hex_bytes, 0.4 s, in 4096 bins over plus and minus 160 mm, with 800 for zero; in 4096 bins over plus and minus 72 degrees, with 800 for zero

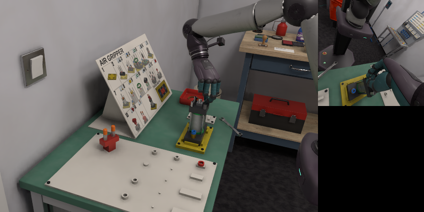R 194 439 933, 0 100 0, 43 0 -90, 2, tips 15 37 124, 23 54 125, 6 55 125, -10 40 64, -21 39 57. Base. Camera 588, 3 46 89, 100 -6 0

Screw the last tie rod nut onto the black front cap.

80B8078007F77FEC6DFFF8008008008008008008008008008017FE7D380A80E7E2800800800
